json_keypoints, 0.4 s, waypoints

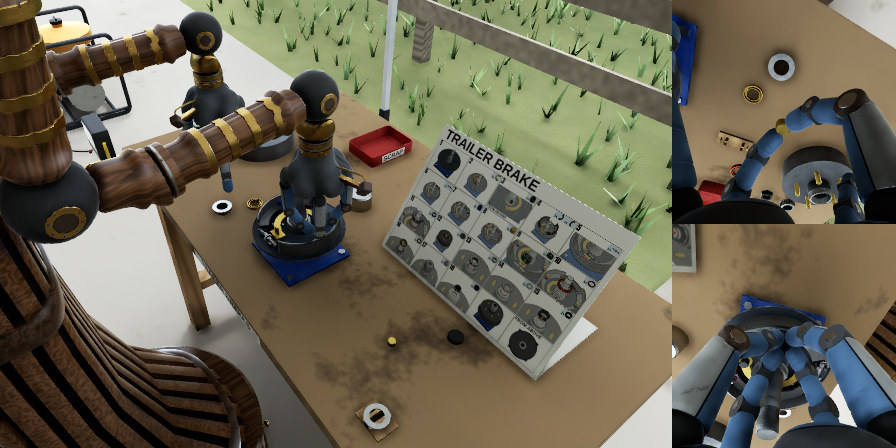R 442 -169 126, 0 0 -100, -87 50 0, 11, tips 0 -13 179, 16 0 179, 0 17 180, -14 0 178. L 393 149 140, 0 0 -100, -94 35 0, 12, tips 0 16 163, 130 0 169, 0 -16 163, -133 0 168. Base. Camera 22 -794 797, 45 60 -66, 81 -59 0
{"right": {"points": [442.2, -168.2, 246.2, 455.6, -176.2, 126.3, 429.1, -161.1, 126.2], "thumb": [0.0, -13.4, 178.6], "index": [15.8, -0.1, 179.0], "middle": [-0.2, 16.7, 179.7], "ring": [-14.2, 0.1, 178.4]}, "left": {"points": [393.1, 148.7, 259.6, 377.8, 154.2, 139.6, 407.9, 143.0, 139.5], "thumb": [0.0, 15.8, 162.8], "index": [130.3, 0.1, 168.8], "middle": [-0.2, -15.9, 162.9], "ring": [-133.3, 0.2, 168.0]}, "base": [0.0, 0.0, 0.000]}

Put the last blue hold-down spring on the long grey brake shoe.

{"right": {"points": [442.1, -168.7, 241.8, 451.0, -174.2, 121.8, 433.6, -164.2, 121.7], "thumb": [0.0, -12.0, 178.0], "index": [13.1, -0.1, 177.8], "middle": [-0.2, 14.0, 178.6], "ring": [-12.3, 0.0, 177.5]}, "left": {"points": [393.2, 148.7, 259.6, 383.5, 152.1, 139.6, 402.2, 145.1, 139.6], "thumb": [0.0, 14.2, 161.5], "index": [129.8, 0.1, 169.2], "middle": [-0.2, -13.1, 161.3], "ring": [-136.8, 0.2, 165.0]}}
